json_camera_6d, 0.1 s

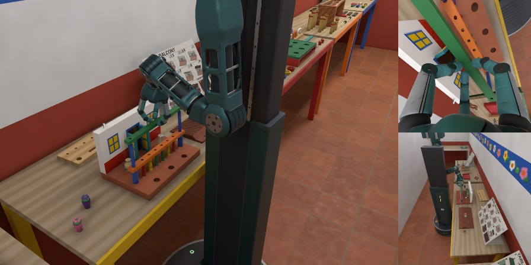R -157 -47 1133, -14 78 62, -10 61 -79, 18, tips 0 -14 148, 22 13 152, -12 7 149. Base. Camera 774, 0 -85 -53
{"arm": {"position": [-0.157, -0.047, 1.133], "rotation": [0.985, 0.171, 0.008, -0.099, 0.608, -0.788], "gripper": 0.018, "thumb": [0.000, -0.014, 0.148], "index": [0.022, 0.013, 0.152], "middle": [-0.012, 0.007, 0.149]}, "base": [0.000, 0.000, 0.000]}

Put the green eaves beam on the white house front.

{"arm": {"position": [-0.157, -0.045, 1.135], "rotation": [0.985, 0.171, 0.008, -0.099, 0.608, -0.788], "gripper": 0.003, "thumb": [0.000, -0.009, 0.146], "index": [0.001, 0.001, 0.141], "middle": [-0.002, 0.001, 0.143]}, "base": [0.000, 0.000, 0.000]}
